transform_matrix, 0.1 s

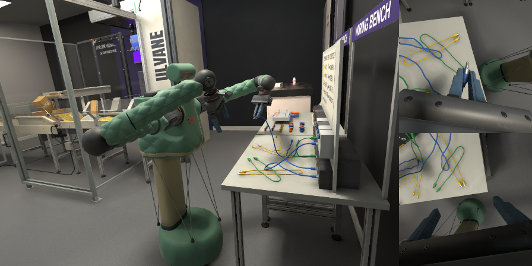R 522 -452 1163, 17 34 -92, 1 -94 -34, 110. L 603 -81 1121, -24 -51 -83, -90 43 0, 12. Base. Camera 859 -1398 1374, -42 87 -24, 91 41 -10
right matrix: 0.985 0.008 0.170 0.522 -0.051 -0.939 0.340 -0.452 0.162 -0.344 -0.925 1.163; gripper: 0.110
left matrix: -0.351 -0.904 -0.244 0.603 -0.747 0.427 -0.509 -0.081 0.564 0.004 -0.826 1.121; gripper: 0.012
base: 0.000 0.000 0.000

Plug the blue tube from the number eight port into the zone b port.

left matrix: -0.145 -0.985 -0.094 0.630 -0.814 0.173 -0.554 -0.105 0.562 -0.003 -0.827 1.142; gripper: 0.000
